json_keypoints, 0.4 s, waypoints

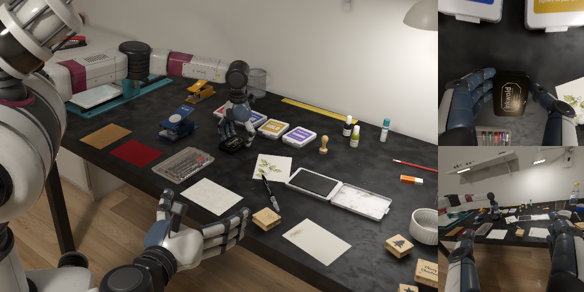R 561 -231 273, 50 86 -7, 86 -51 -10, 126, tips 0 -75 145, 23 74 147, 0 74 147, -23 74 147. L 722 436 20, 3 3 -100, 69 -72 0, 60, tips 0 39 145, 23 -35 146, 0 -38 147, -23 -39 147. Camera 522 -868 795, 9 85 -52, 99 -10 0
{"right": {"points": [500.6, -334.4, 281.2, 498.1, -193.9, 280.3, 623.2, -267.8, 265.2], "thumb": [0.0, -75.3, 145.1], "index": [23.0, 73.6, 146.7], "middle": [0.0, 73.6, 146.7], "ring": [-23.0, 73.6, 146.7]}, "left": {"points": [718.5, 432.3, 140.0, 749.4, 406.8, 20.1, 694.4, 464.4, 20.1], "thumb": [0.0, 39.3, 144.8], "index": [23.0, -34.8, 146.2], "middle": [0.0, -38.1, 146.5], "ring": [-23.0, -38.6, 146.5]}}

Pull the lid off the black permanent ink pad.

{"right": {"points": [500.5, -334.3, 281.4, 498.0, -193.8, 280.4, 623.2, -267.7, 265.4]}, "left": {"points": [706.6, 422.5, 140.2, 742.0, 412.4, 21.6, 697.8, 458.6, 21.7], "thumb": [0.0, 20.7, 141.8], "index": [23.0, -26.9, 145.2], "middle": [0.0, -26.6, 145.0], "ring": [-23.0, -26.6, 145.5]}}
